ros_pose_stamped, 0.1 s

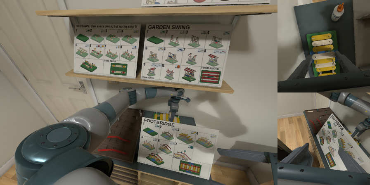R 393 -61 344, -1 71 -71, 100 1 0, 113. L 714 229 95, 1 -2 -100, -87 -49 0, 89. Base. Head 42 36. Camera 121 58 744, 60 54 -59, 67 -74 0
right_pose: {position: {x: 0.3925, y: -0.0613, z: 0.3437}, orientation: {x: -0.651, y: -0.655, z: -0.268, w: 0.273}}
right_gripper: {position: 0.1126}
left_pose: {position: {x: 0.7144, y: 0.2293, z: 0.0953}, orientation: {x: 0.863, y: -0.505, z: 0.011, w: 0.004}}
left_gripper: {position: 0.0888}
base: {forward: 0.0000, left: 0.0000, turn_left: 0.000}
head: {pan: 0.732, tilt: 0.629}

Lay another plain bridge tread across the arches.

right_pose: {position: {x: 0.3929, y: -0.0613, z: 0.3436}, orientation: {x: -0.651, y: -0.656, z: -0.268, w: 0.273}}
left_pose: {position: {x: 0.7139, y: 0.2287, z: 0.0926}, orientation: {x: 0.864, y: -0.504, z: 0.000, w: -0.001}}
left_gripper: {position: 0.0844}
base: {forward: 0.0001, left: -0.0001, turn_left: 0.000}
